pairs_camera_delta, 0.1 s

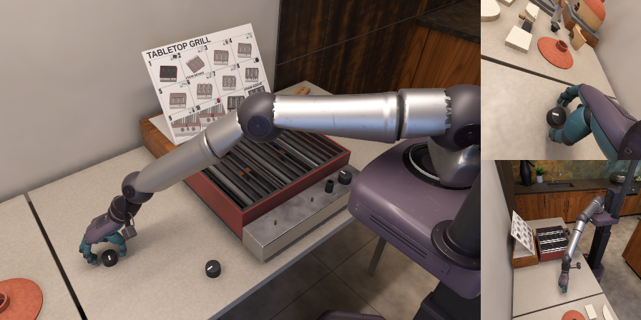R -346 249 969, 0 77 63, -97 14 -17, 55, tips 15 12 124, 24 82 125, 6 82 125, -10 40 66, -21 39 59. Base. Camera 833, 1 -77 -64

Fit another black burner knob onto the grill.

position x=-1 y=+3 z=+3 rotation rx=+0.0 ry=-0.1 rz=+0.1 grip=+1 thumb thumb_x=+0 thumb_y=+0 thumb_z=+0 index index_x=+0 index_y=-1 index_z=+0 middle middle_x=+0 middle_y=+0 middle_z=+0 ring ring_x=+0 ring_y=+0 ring_z=+0 little little_x=+0 little_y=+0 little_z=+0 | base forward=+0 left=+0 turn_left=+0.0
